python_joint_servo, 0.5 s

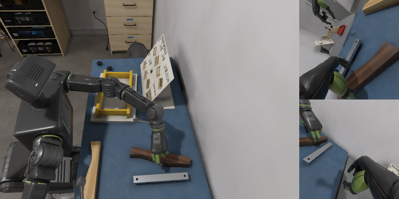R joints 127 115 -81 125 86 -87 17, 298 -496 164, 20 -4 -98, 96 -17 21, 16, tips 15 25 124, 15 69 125, 7 43 74, -10 40 66, -21 39 60. L joints 93 -19 -80 37 108 -63 -69, 515 -258 64, 32 -15 -94, 41 91 0, 76, tips 15 -1 125, 24 -92 125, 7 -92 125, -10 -40 65, -21 -39 59. Torso joints 280. Base. Camera 338 -615 946, 18 61 -77, 97 -24 4
right.servo_j([2.209, 2.006, -1.417, 2.180, 1.493, -1.514, 0.298])
right.gripper.move(0.016)
right.move_thumb(0.015, 0.025, 0.124)
right.move_index(0.015, 0.069, 0.125)
right.move_middle(0.007, 0.043, 0.074)
right.move_ring(-0.010, 0.040, 0.066)
right.move_little(-0.021, 0.039, 0.060)
left.servo_j([1.619, -0.340, -1.392, 0.651, 1.885, -1.096, -1.206])
left.gripper.move(0.076)
left.move_thumb(0.015, -0.001, 0.125)
left.move_index(0.024, -0.092, 0.125)
left.move_middle(0.007, -0.092, 0.125)
left.move_ring(-0.010, -0.040, 0.065)
left.move_little(-0.021, -0.039, 0.059)
torso.move(0.280)
base.move(0.000, 0.000, 0.000)

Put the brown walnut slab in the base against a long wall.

right.servo_j([2.208, 2.010, -1.420, 2.182, 1.492, -1.510, 0.296])
right.move_index(0.015, 0.069, 0.126)
right.move_middle(0.006, 0.044, 0.074)
left.servo_j([1.557, -0.324, -1.448, 0.678, 1.890, -1.032, -1.229])
left.move_middle(0.007, -0.093, 0.125)
torso.move(0.281)
